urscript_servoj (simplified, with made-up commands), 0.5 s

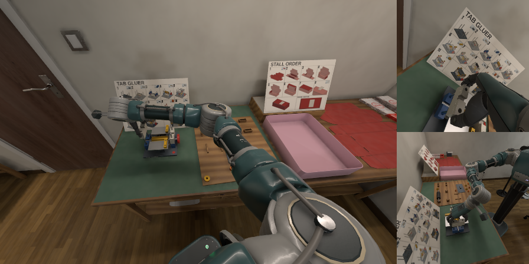R joints 76 19 -78 79 38 -91 81, 666 -31 148, -1 -3 -100, 91 -42 0, 76, tips 15 2 125, 24 93 126, 6 93 126, -11 43 56, -22 42 51. Torso joints 699. Base. Head -30 47. Camera 124 -42 620, 59 -34 -73, -50 -86 0
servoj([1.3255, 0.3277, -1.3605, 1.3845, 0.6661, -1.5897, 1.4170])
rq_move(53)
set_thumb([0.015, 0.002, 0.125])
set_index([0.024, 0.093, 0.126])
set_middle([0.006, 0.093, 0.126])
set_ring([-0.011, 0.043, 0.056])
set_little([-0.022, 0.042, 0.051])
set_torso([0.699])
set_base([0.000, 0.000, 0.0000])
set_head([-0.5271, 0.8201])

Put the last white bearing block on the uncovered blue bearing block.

servoj([1.2642, 0.4168, -1.3127, 1.4874, 0.6423, -1.4759, 1.5001])
rq_move(96)
set_thumb([0.016, 0.023, 0.124])
set_index([0.023, 0.081, 0.126])
set_middle([0.006, 0.084, 0.125])
